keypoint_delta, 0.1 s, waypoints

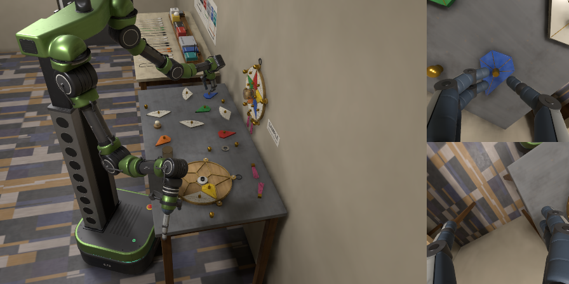R -124 1137 865, 0 100 0, 23 0 97, 126, tips 0 -75 146, 12 74 147, -12 74 147. L 18 1253 2048, 0 100 0, -72 0 70, 26, tips 0 22 146, 12 -21 146, -12 -21 147. Base. Camera 2110, 2 64 77, 100 -4 0

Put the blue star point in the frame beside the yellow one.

R500500500500500500500500500t500500500i500500500m500500500 L500506500504499497497499503t500500500i500500500m500500500 B500499500
